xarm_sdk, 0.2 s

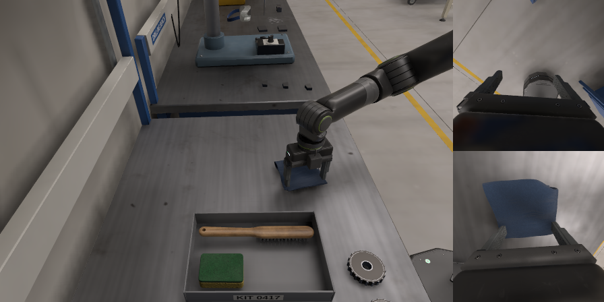R 449 -551 918, -1 1 -100, -84 54 1, 96. L 641 233 950, 0 0 -100, 0 -100 0, 110. Camera 1010 -242 1547, -50 -57 -65, -72 69 -5
right.set_servo_cartesian([448.5, -551.4, 917.8, 179.1, -0.2, -122.5])
right.set_gripper_position(745)
left.set_servo_cartesian([641.3, 233.5, 949.6, -179.9, 0.1, 0.0])
left.set_gripper_position(850)

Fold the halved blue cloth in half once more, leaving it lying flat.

right.set_servo_cartesian([446.2, -549.9, 916.6, 178.8, -0.2, -122.5])
right.set_gripper_position(744)
left.set_servo_cartesian([641.3, 233.5, 949.7, -179.9, 0.2, 0.0])
